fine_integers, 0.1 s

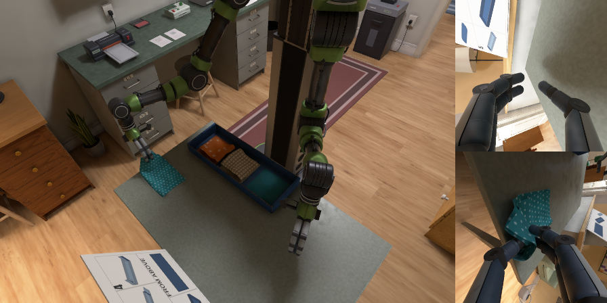R 652 -155 55, 5 78 -62, 3 62 78, 0, tips 0 -8 147, 12 5 148, -12 6 148. L 534 534 121, 83 37 -42, -38 -17 -91, 22, tips 0 20 146, 12 -19 147, -12 -19 147. Base. Camera 848 657 950, -39 -51 -77, -74 67 -7
65214,-15503,5547,779,28022,13489,0,0,-810,14713,1152,475,14784,-1152,580,14818,53437,53415,12120,-17459,11318,-7273,2224,0,2025,14570,1152,-1909,14658,-1151,-1910,14673,0,0,0

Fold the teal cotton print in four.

65149,-13864,6834,753,28337,12724,0,0,469,14157,1152,-461,14401,-1151,-486,14361,53434,53400,12134,-17457,11319,-7275,2258,0,2106,14594,1152,-1976,14655,-1151,-1904,14708,5,4,2
